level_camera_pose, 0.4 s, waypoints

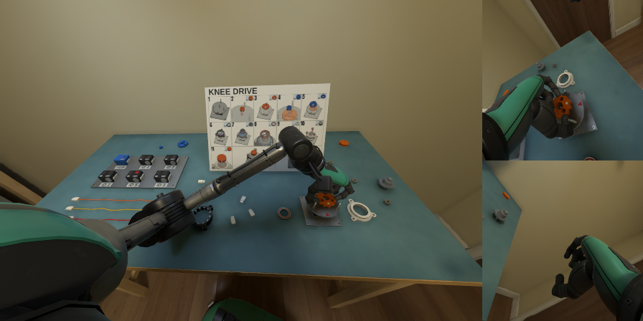R 556 318 120, 54 71 45, 8 -57 82, 22, tips 17 21 107, 17 73 108, 6 44 75, -10 40 66, -22 39 59. L 214 395 249, 4 99 -10, -99 3 -10, 24, tips 16 -20 107, 17 -74 108, 6 -45 63, -10 -43 56, -22 -42 51. Base. Head 22 36. Camera 450, -3 68 74, 100 5 0
R639580280554571545508443582022t500500500i500500500m500500500r500500500l500500500 L554599312504599490401503490024t500500500i500500500m500500500r500500500l500500500 B500500500 E500500

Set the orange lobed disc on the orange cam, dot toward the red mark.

L553600312504599490401503490010t501490497i502510496r500501500
